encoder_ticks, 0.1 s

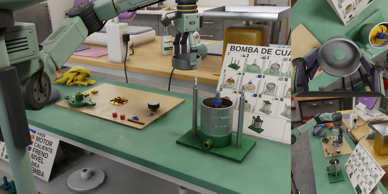R joints -19 111 74 87 69 106 145, 675 -244 244, 0 0 -100, -63 -78 0, 94. Torso joints 618. Base. Camera -210 -719 495, 75 55 -36, 58 -81 -4
1831,3316,2888,3040,2828,3256,3696,94,618,0,0,2048

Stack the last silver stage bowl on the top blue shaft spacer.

1908,3326,2895,3014,2824,3257,3689,84,618,0,0,2048
